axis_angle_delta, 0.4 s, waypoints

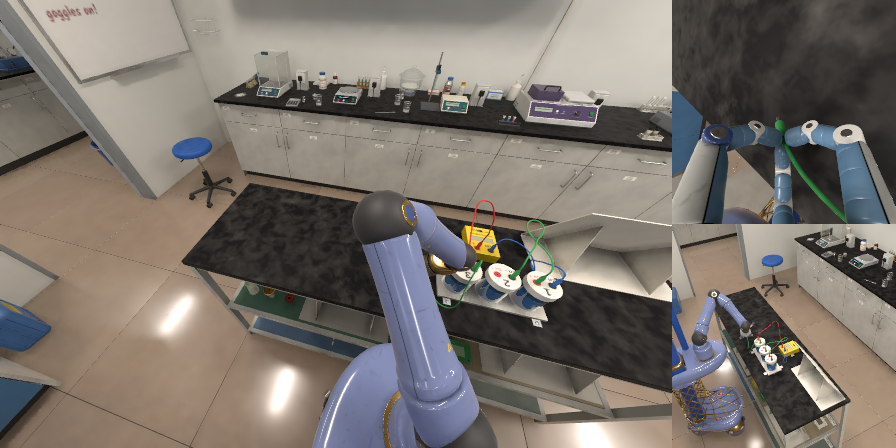R 430 98 35, 9 56 -82, -13 -81 -57, 6, tips 0 -11 131, 9 5 131, -11 5 131. Base. Head 15 47. Camera 17 172 705, 66 18 -73, 26 -97 0

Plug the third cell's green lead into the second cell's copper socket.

position: 0.0 0.0 0.0; rotation: -0.26 -0.60 -0.75 0.1; gripper: 0.0; thumb: 0.0 0.6 -0.3; index: -0.9 -0.5 -0.6; middle: 0.9 -0.4 -0.6
head: -0.1 0.0
